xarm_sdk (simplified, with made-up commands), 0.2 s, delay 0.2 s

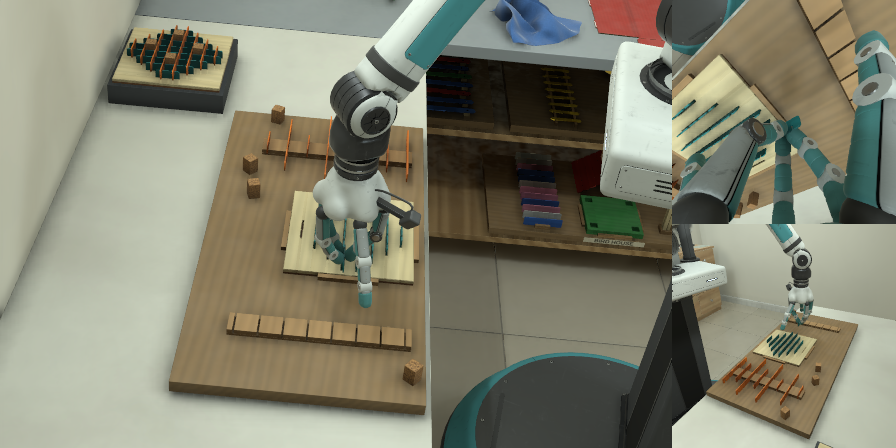R 494 307 93, 2 -1 -100, 98 19 2, 2, tips 0 -7 146, 100 -33 139, 6 7 148, -7 7 148, -101 -33 139. Camera 292 1443 1068, 15 -77 -63, -97 -25 7
arm.set_servo_cartesian([493.6, 307.4, 92.9, 179.0, 0.9, 101.2])
arm.set_gripper_position(10)
arm.move_thumb(0.0, -7.1, 146.4)
arm.move_index(99.6, -32.6, 139.4)
arm.move_middle(6.2, 7.4, 147.6)
arm.move_ring(-6.7, 7.4, 147.7)
arm.move_little(-101.0, -32.6, 138.6)

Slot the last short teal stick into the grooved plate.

arm.set_servo_cartesian([552.2, 240.1, 92.2, 178.2, 2.0, 101.1])
arm.set_gripper_position(0)
arm.move_thumb(0.0, -3.8, 144.1)
arm.move_index(99.7, -32.6, 139.2)
arm.move_middle(2.4, 3.7, 145.4)
arm.move_ring(-2.9, 3.7, 145.6)
arm.move_little(-99.4, -32.5, 139.2)
